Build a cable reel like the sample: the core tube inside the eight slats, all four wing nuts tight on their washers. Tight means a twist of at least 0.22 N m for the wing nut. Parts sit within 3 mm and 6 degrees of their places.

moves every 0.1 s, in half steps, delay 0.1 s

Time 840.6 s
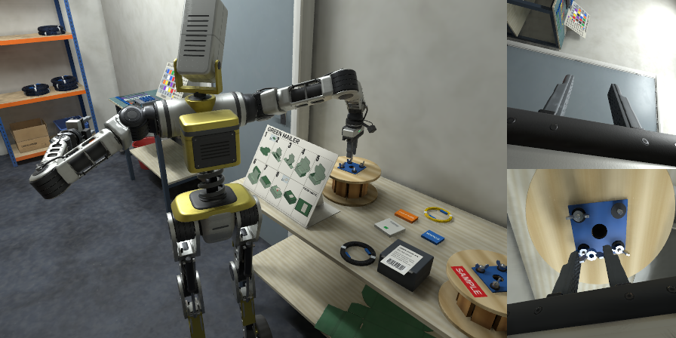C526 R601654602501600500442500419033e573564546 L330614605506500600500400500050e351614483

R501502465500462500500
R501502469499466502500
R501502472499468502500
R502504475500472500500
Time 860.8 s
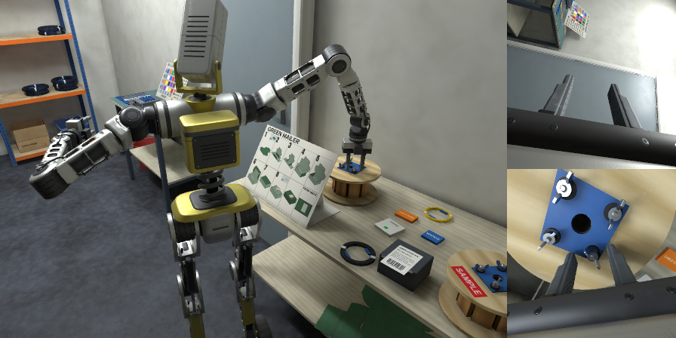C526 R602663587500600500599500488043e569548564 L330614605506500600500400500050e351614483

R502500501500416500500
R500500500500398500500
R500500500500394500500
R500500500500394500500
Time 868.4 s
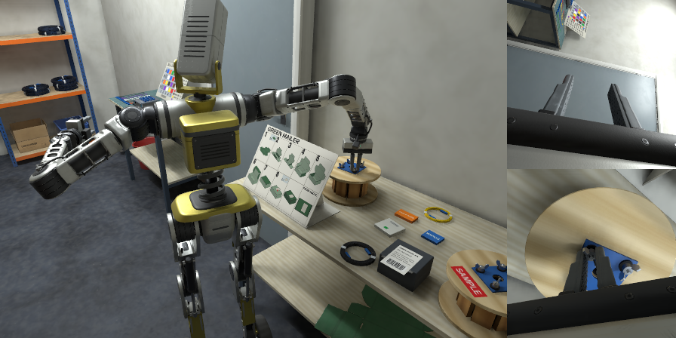C526 R602663586500600500401500512013e570566537 L330614605506500600500400500050e351614483

R500500500500582500500
R500500500500602500500
R500500500500606500500
R500502500500606500500
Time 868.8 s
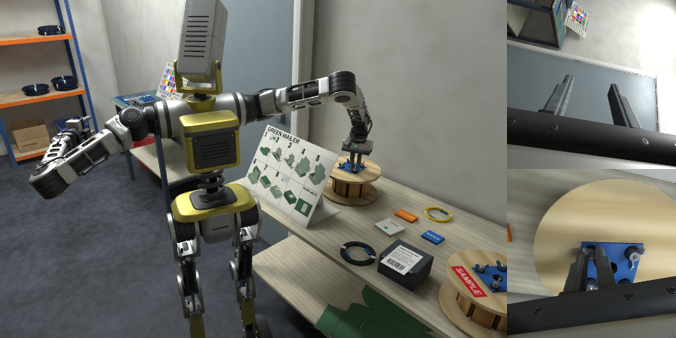C526 R602663586500600500419500558013e570563540 L330614605506500600500400500050e351614483

R500502500500606500500
R500502500500606500500
R500502500500606500500
R499502502500606500500
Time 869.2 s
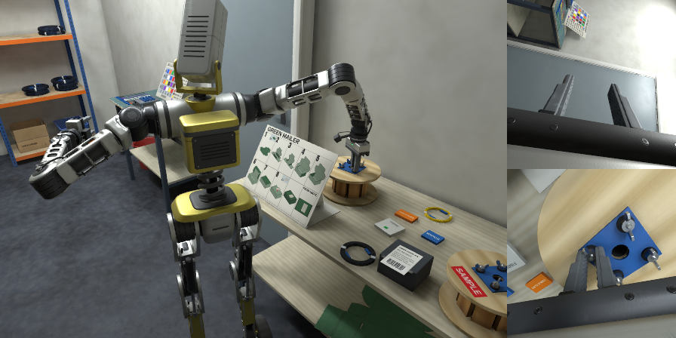C526 R602663586500600500484500599013e570559544 L330614605506500600500400500050e351614483

R499502502500606500500
R499502502499606502500
R499502502500606500500
R499502502500606500500
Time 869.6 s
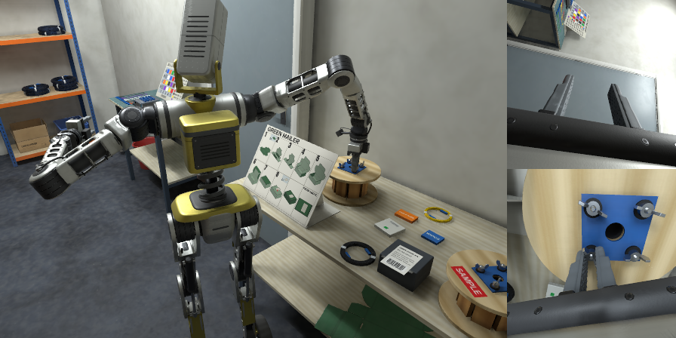C526 R602663586500600500558500581013e570554551 L330614605506500600500400500050e351614483

R501502503500606500500
R499502502500606500500
R499502502500600500500
R499502502500562500500
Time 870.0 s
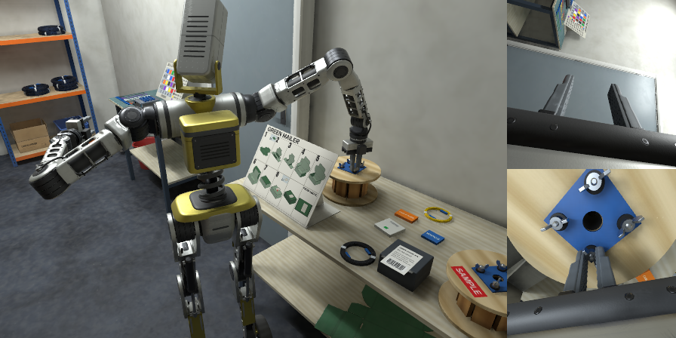C526 R602663586500600500599500516013e569550559 L330614605506500600500400500050e351614483

R501502503500522500500
hold
hold
R501502503500498500530
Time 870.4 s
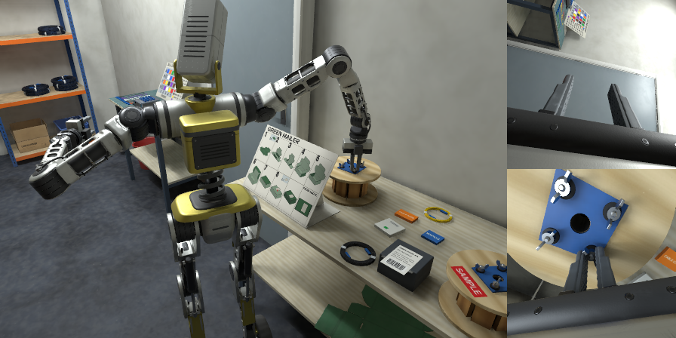C526 R602663586500600500599500488013e569549563 L330614605506500600500400500050e351614483

hold
hold
R501498498
R501498498500476500500
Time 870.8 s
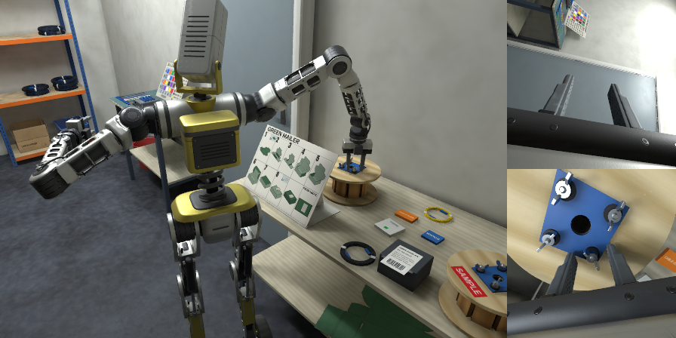C526 R602664587500600500599500488043e569549563 L330614605506500600500400500050e351614483

R500500500500434500500
R500500500502406501500
R498500499500396500500
R499500497500394500500
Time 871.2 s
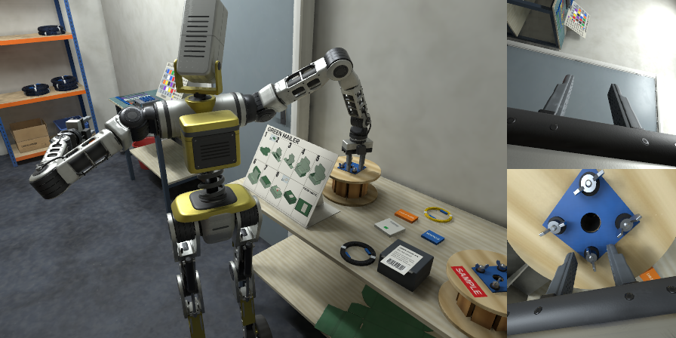C526 R602663587500600500596500529043e570551558 L330614605506500600500400500050e351614483

R500500500500394500500
R502500501500394500500
R500500500500394500500
R500500500500394500500
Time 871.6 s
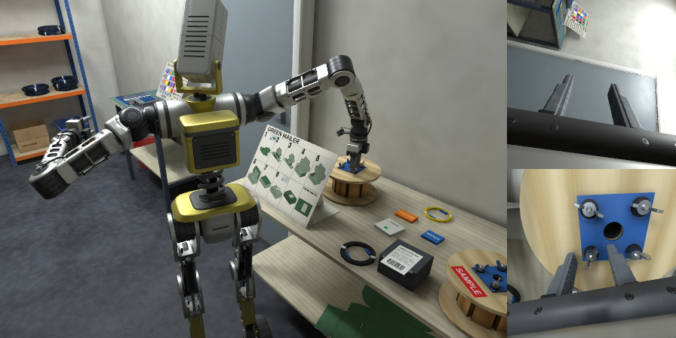C526 R602663587500600500547500588043e570555549 L330614605506500600500400500050e351614483

R500500500500394500500
R500500500500396500500
R500500500500396500500
R500500500500394500500
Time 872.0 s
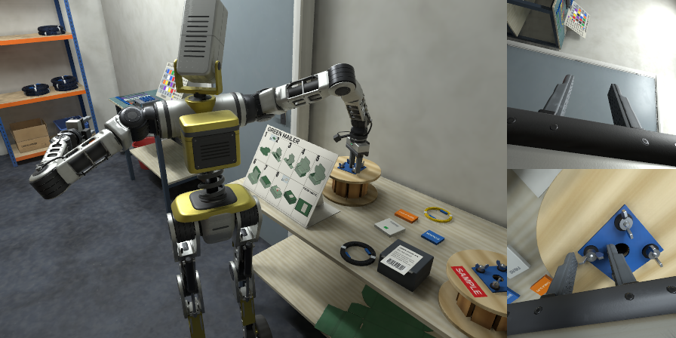C526 R602663586500600500472500596043e570560543 L330614605506500600500400500050e351614483

R500500500500394500500
R500500500500394500500
R500500500500394500500
R500500500500418500500
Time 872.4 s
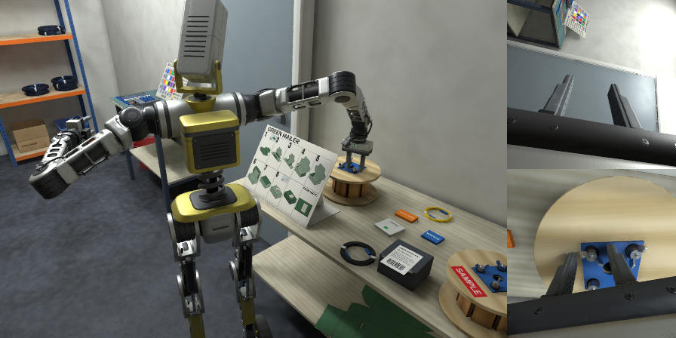C526 R602663586500600500412500548043e570565539 L330614605506500600500400500050e351614483

R500500500500458500500
hold
hold
hold
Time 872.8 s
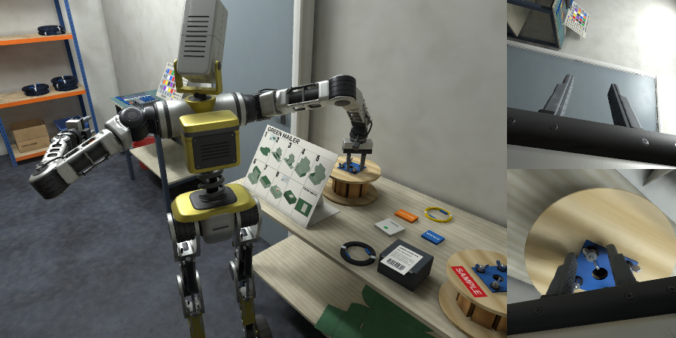C526 R602663586500600500401500511043e570566537 L330614605506500600500400500050e351614483

R500500500500502500460
R500500500500502500460
R500500500500500500464
hold
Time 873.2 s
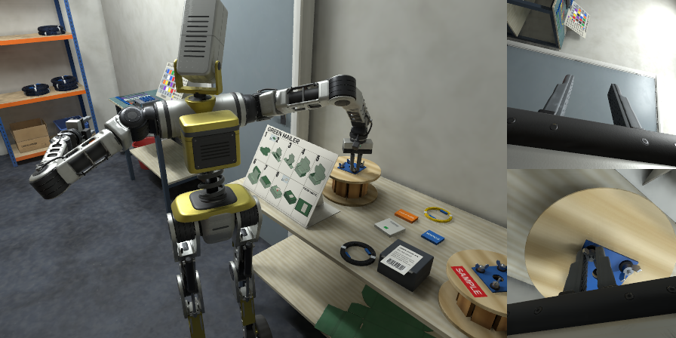C526 R602663586500600500401500512013e570566537 L330614605506500600500400500050e351614483

hold
hold
R500500500500524500500
R500500500500566500500
R500500500500594500500
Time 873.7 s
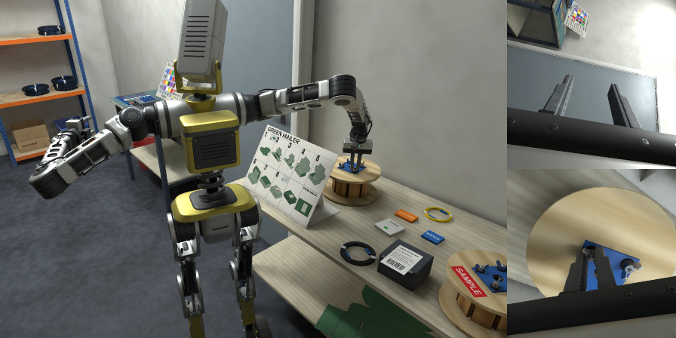C526 R602663586500600500403500525013e570566537 L330614605506500600500400500050e351614483

R500500500500604500500
R500500500500606500500
R500500500500606500500
R500500500500606500500
